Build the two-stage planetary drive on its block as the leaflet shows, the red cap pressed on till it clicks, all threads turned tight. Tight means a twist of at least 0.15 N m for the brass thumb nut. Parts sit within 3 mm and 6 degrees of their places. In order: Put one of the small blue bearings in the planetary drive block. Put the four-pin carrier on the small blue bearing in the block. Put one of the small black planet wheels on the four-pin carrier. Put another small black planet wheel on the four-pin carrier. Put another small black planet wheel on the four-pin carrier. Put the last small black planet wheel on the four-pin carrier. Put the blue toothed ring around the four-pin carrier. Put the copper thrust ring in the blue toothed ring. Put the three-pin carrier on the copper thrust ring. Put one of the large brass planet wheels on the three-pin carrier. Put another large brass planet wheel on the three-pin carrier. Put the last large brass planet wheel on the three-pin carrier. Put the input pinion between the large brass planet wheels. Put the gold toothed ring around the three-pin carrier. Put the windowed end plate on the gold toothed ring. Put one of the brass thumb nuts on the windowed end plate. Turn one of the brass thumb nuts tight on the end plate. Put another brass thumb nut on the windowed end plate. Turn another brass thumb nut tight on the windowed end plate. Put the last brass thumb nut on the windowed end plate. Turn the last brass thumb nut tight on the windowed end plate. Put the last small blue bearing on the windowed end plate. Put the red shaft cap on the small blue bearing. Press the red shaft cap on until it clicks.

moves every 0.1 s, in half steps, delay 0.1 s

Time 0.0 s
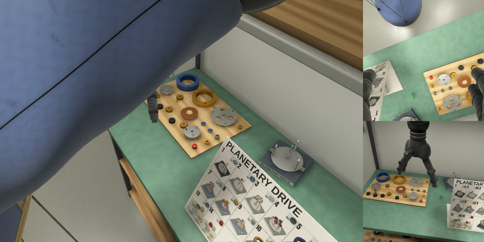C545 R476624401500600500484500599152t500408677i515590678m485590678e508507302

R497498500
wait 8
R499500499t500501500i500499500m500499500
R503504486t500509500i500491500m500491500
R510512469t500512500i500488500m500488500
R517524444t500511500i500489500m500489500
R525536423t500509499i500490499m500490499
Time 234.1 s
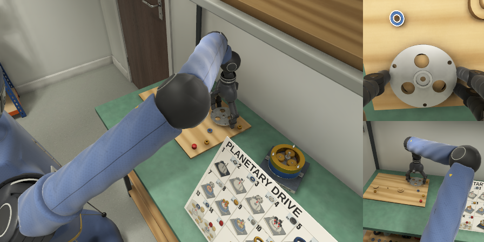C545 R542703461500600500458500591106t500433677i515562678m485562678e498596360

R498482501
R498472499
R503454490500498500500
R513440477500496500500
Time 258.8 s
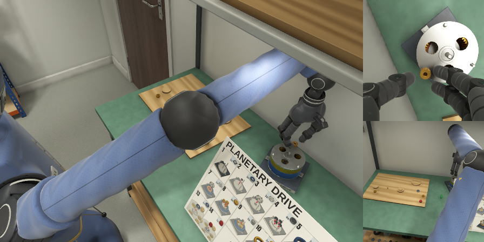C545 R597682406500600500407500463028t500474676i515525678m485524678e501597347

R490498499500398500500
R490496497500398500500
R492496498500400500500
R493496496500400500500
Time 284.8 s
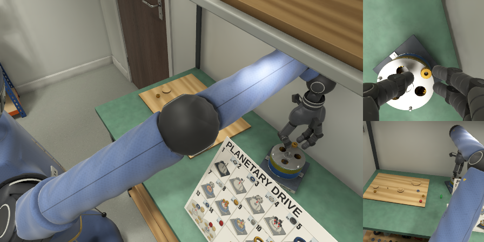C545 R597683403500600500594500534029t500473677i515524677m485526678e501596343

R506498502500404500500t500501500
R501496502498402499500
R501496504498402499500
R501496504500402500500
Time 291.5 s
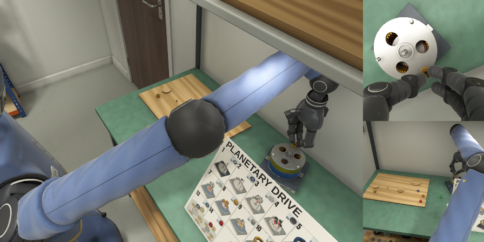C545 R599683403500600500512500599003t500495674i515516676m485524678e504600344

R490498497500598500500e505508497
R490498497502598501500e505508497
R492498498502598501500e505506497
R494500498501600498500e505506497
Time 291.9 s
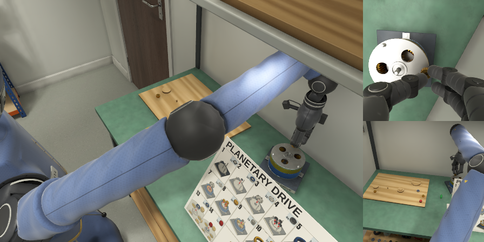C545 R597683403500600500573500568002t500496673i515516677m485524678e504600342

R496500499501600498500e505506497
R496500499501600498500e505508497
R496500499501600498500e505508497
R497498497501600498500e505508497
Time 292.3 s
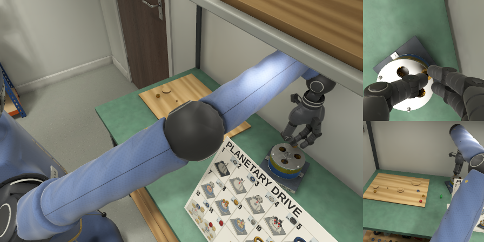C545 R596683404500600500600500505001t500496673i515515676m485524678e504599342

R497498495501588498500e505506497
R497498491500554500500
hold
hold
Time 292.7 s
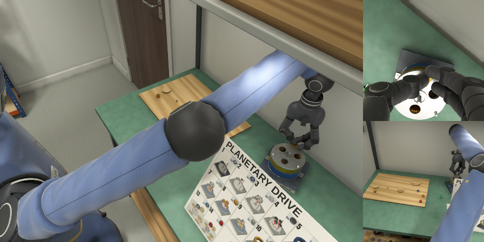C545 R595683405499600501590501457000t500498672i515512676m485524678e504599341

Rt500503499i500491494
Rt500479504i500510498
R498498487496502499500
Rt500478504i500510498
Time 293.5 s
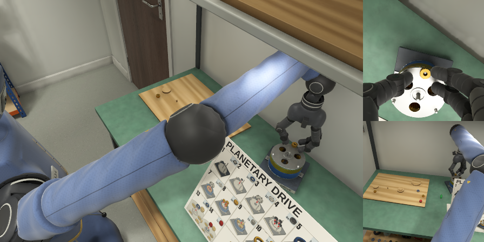C545 R595683402500600500590500456033t500469677i515525672m485524678e504599339

Ri500498504
hold
Ri500496501
Ri500498501
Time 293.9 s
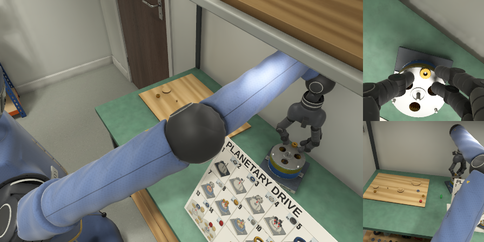C545 R596683403500600500590500456029t500473677i515526677m485524678e504599341

R496496499500494500500
R498496499500466500500
R501496498500434500500e494492513
R501496498500416500500
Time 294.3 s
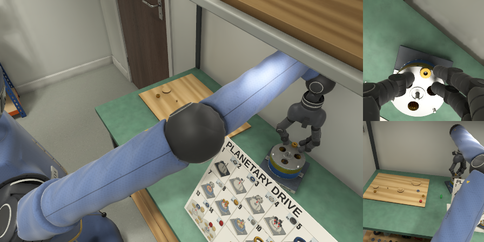C545 R596683403500600500596500471028t500474677i515525678m485524678e503598341

R501496498500414500500
R502496499501414498500
R504496499501420498500
R501496498500450500500
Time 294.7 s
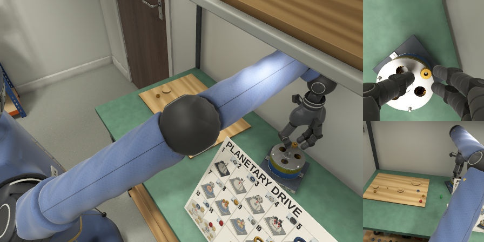C545 R597683403500600500594500533028t500474677i515525678m485524678e501595342

R498498499500480500500
R498498501
hold
Rt500511500i500490500
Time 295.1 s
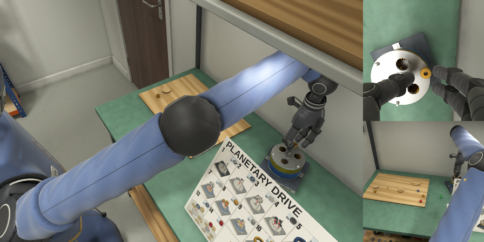C545 R597683403500600500588500548028t500474677i515525678m485524678e501596342

Rt500525494i500479493
Rt500525493i500479492
Ri500478490
Rt500517492i500479490
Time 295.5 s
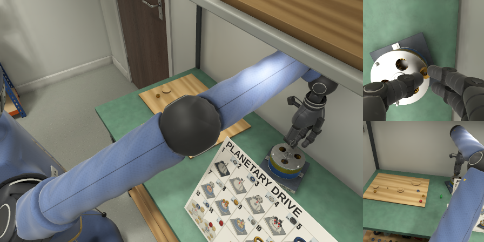C545 R597683403500600501588500547003t500494673i515515676m485524678e501596342

Rt500519490
hold
Ri500478489
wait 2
R496498501498536499500
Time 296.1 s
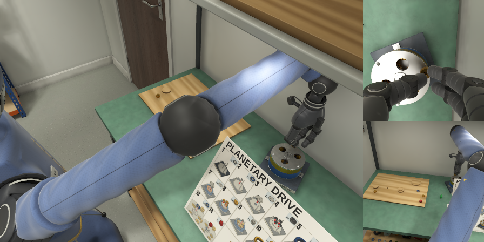C545 R597683403500600501588500547003t500495673i515516676m485524678e501596342

R494498500500570500500
R493500502500586500500
R494500500500588500500e513520500
R493500504500588500500e504510507
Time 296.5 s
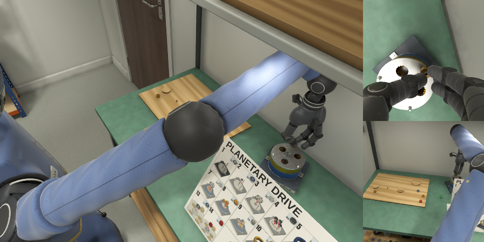C545 R596683403500600500600500502003t500495673i515516676m485524678e504599340

R494500506500582500500e504508507
R496500507500554500500e506508508
Ri500479490
hold
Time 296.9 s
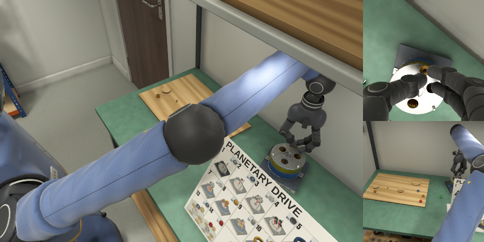C545 R595683402500600500590500457002t500495673i515515676m485524678e503599340

R500500508
Rt500493502i500504499
Rt500480503i500511499
Rt500481502i500510498
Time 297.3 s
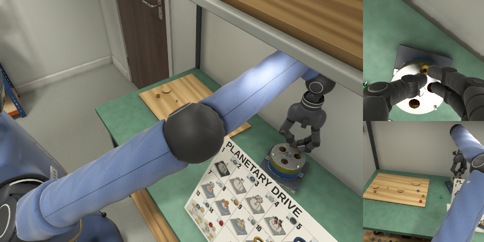C545 R595683402500600499590500457003t500494674i515515675m485524678e504599341

Rt500481501i500513499
Rt500484501i500505502
Rt500494501i500501503
Rt500501501i500498504
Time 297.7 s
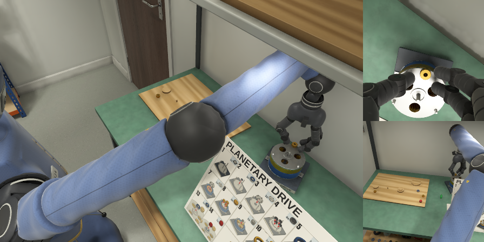C545 R596683403500600500590500457034t500470676i515527675m485524678e504599340

hold
Rt500504500
hold
hold
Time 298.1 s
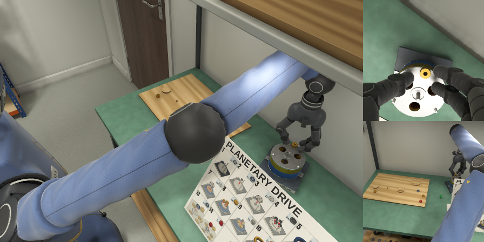C545 R596683403500600500590500457029t500473677i515525678m485524678e504599340

R496488501
R496480501
R498476501e494494521
R498478501e494494521
R498484501e497500516
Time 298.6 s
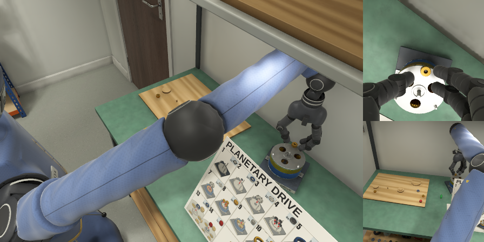C545 R595680403500600500590500457029t500473677i515525678m485524678e502597342

hold
hold
hold
R494484500m500499500
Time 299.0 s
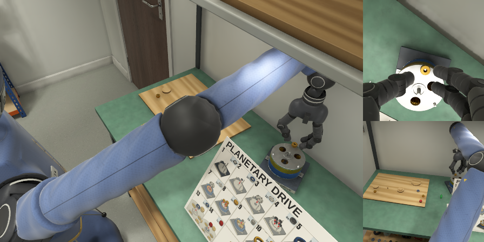C545 R596679403500600500590500457029t500473677i515525678m485524678e502596343

R489474501500496500500t500505499i500496499m500496499e491492516
R470480508500484500500t500501500i500499500m500499500
R452498515500472500500t500507498i500495499m500494499
R436508518500462500500t500499500i500500501m500501500
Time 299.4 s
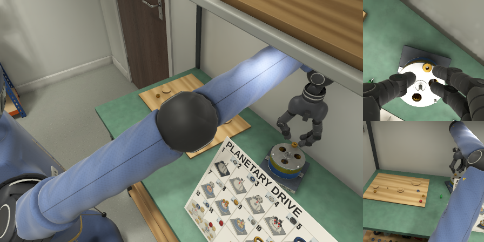C545 R592676404500600500593500463024t500476676i515523678m485522678e499593340

R425514519500456500500
R420516522500454500500t500497501e486482456
R420516522500454500500i500501500e486484462
R420514524501452502500e487488467
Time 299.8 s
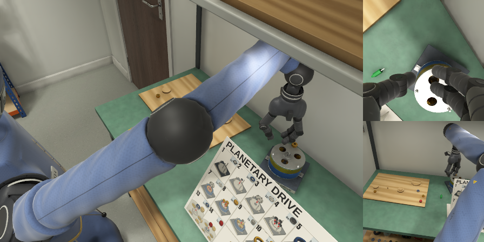C545 R577680408501600499600499494025t500476676i515523678m485523678e495588330

R420516522501452502500e490490470
R421514520499452502500
R420514522500452500500
R420516524502454501500
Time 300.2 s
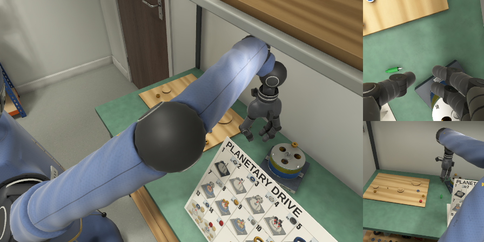C545 R560684413501600499596500529026t500475676i515523678m485523678e492584324

R420516522501454502500e491494483
R420516522499452502500e488492490
R420514522499452502500e502504488
R420514522501454502500e516518482
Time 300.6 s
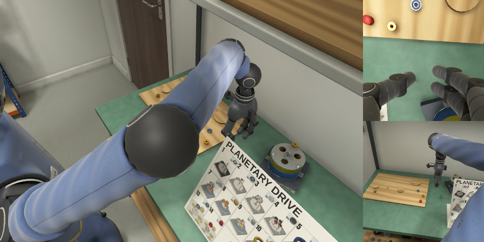C545 R544688417501600499580500560026t500475676i515524678m485523678e489583321

R423516520501454502500e513514485
R422516522500454500500
R427512522500456500500
R441510515499466502500
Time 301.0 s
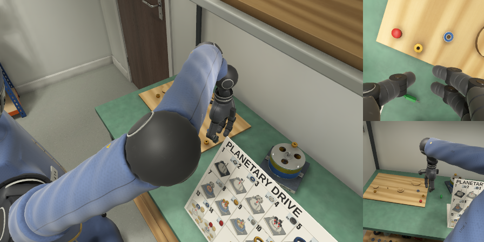C545 R528691422501600500555500583026t500475676i515524678m485523678e489583319

R461506511501478502500
R479502506501488502500
hold
hold
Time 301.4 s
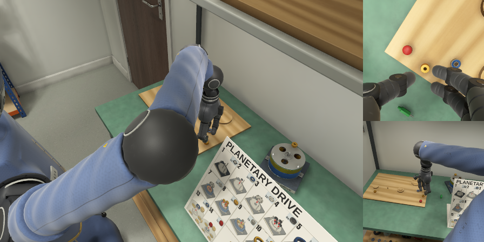C545 R521693423500600500542500591026t500475676i515524678m485523678e489583319

hold
R496512501
R495528503e511512505
R495540503e517518505
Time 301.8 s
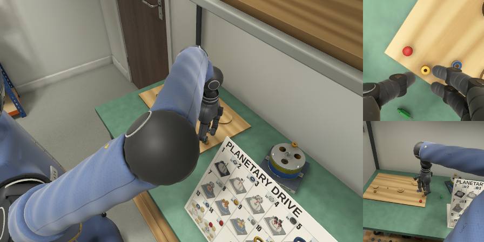C545 R521696424500600500542500591026t500475676i515524678m485523678e490584319

R495542503e531534501
R498534501e537542495
R498524499e531538495
R498510501e518522497
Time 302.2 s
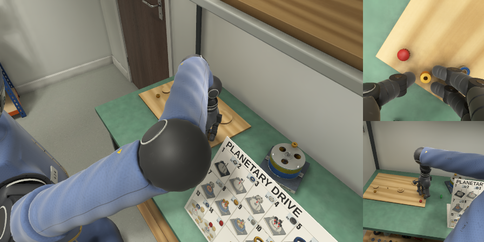C545 R521704424499600500542500591025t500475676i515524678m485523678e496590319

R496502501e508510500
Re506508502
hold
Rt500503500i500496500m500497500
R498500501t500504500i500495500m500496500
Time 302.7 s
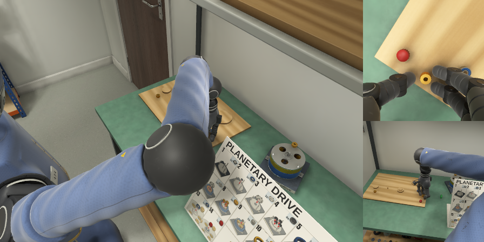C545 R521704424500600500542500591025t500476676i515524678m485523678e496591319

R498498501
R498496501t500504500i500495500m500496500
Rt500504500i500495500m500496500
Rt500504500i500495500m500496500
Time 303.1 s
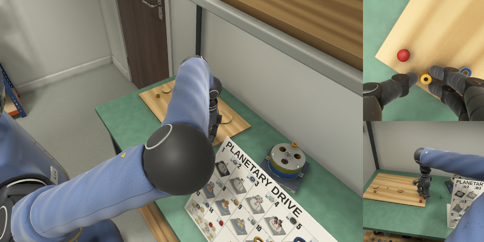C545 R521703424500600500542500591015t500480676i515518678m485518678e496591319

Rt500504500i500495500m500496500
Rt500504500i500495500m500496500
Rt500504500i500495500m500496500
Rt500499500i500500499m500499500
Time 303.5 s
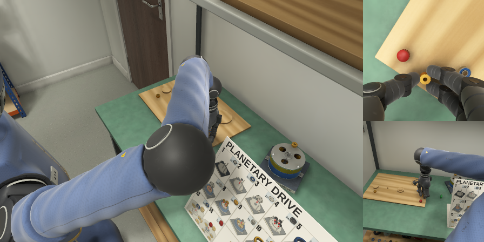C545 R521703424500600500542500591008t500483677i515514679m485515678e496591319

Rt500505498i500496498m500497499
Rt500510495i500492496m500494497
Rt500514494i500489496m500491496
Rm500491496
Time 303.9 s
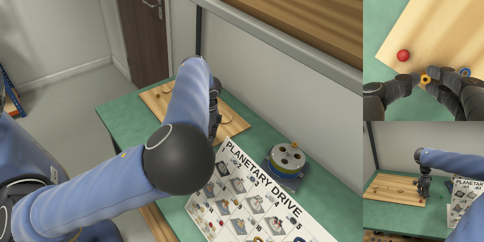C545 R521703424500600500542500591006t500485676i515513678m485514678e496591319

R498494499
R498490499
R498482501
R498476501500498500500
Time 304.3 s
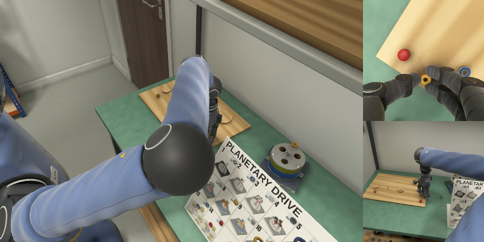C545 R521702424500600500542500591005t500485676i515512678m485513677e496591318

R505470497498486499500
R512466493498472499500
R522470488501454498500e485482495
R528480483501438498500e485482495
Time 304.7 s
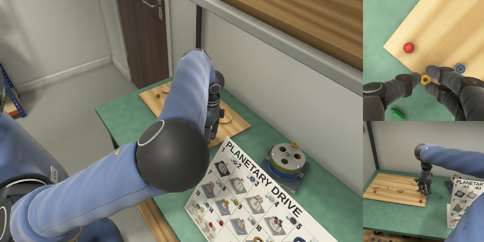C545 R524696422500600500524500597005t500485676i515512678m485513677e493587318

R532486483500432500500e486484498
R534486485498430499500e492492500
R534484485499430498500e508510494
R532484483499430498500e509512492
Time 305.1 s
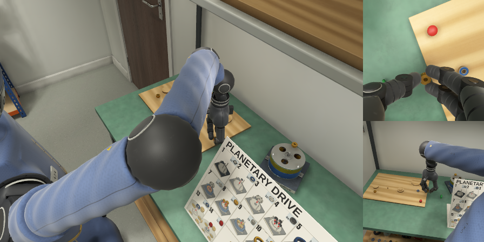C545 R531693419500600500474500596005t500485676i515512678m485513677e491585317

R532486483500430500500e499500498
R532486483500430500500e491488503
R532482485498430499500e500498500
R532482483499430498500e509510497
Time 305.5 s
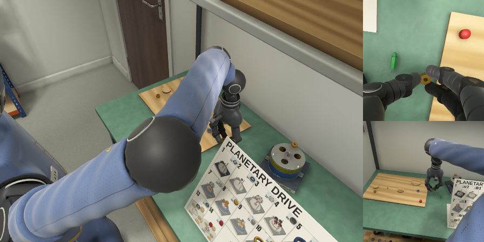C545 R538691415500600500430500571005t500485676i515512678m485513677e490584316

R534486483499430498500e504506499
R534486483501430498500e492492506
R532484485498430499500e491488510
R530482484498430499500e506506502
